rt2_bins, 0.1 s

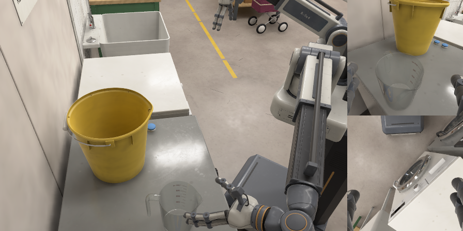R 515 10 344, 0 0 -100, 0 100 0, 126, tips 0 -75 146, 12 74 147, -12 74 147. L 129 818 200, 92 -4 -38, -4 -100 2, 126, tips 0 75 145, 12 -74 147, -12 -74 147. Camera -50 1234 867, 44 -63 -64, -82 -58 1

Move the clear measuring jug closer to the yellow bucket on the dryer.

0 128 128 128 128 128 128 0 128 128 128 128 128 128 128 128 128 125 129 126 129 126 130 0 128 128 128 128 128 128 128 128 128
